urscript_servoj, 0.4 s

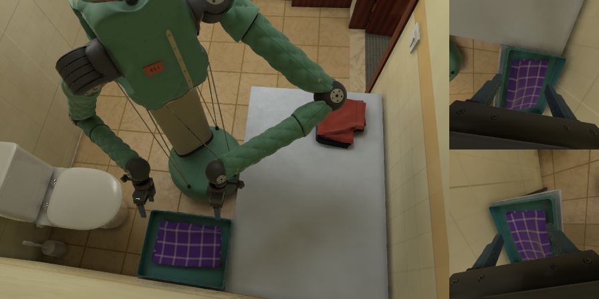R joints -31 18 -1 143 -9 -92 -39, 390 -356 191, 38 -33 -87, -66 56 -50, 80. L joints 58 27 -94 119 35 -73 -33, 567 -105 207, 33 -28 -90, 69 -59 43, 80. Torso joints 947. Base. Camera 918 -125 1547, -38 12 -92, 53 84 -11
servoj([-0.5344, 0.3102, -0.0161, 2.4955, -0.1578, -1.6054, -0.6750]) # right
rq_move(70) # right
servoj([1.0195, 0.4693, -1.6384, 2.0769, 0.6161, -1.2783, -0.5846]) # left
rq_move(70) # left
set_torso([0.947])
set_base([0.000, 0.000, 0.0000])

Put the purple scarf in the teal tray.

halt
